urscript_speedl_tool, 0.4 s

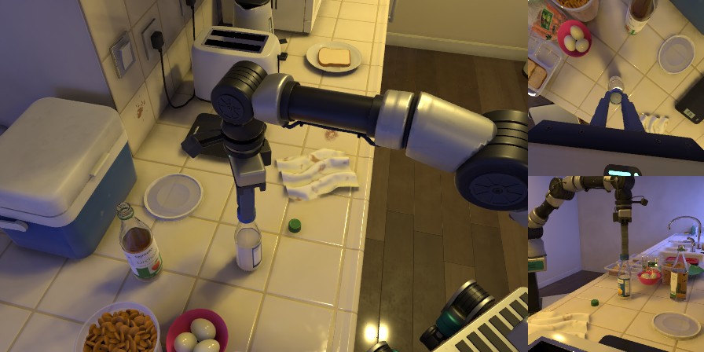R -40 645 497, -2 100 1, -24 -1 97, 26. Camera 853, 0 75 67, 100 1 0

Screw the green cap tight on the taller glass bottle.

speedl(in_tool([-0.001, 0.003, -0.053, 0.00, 0.02, 0.00]), a=5)
rq_move(204)
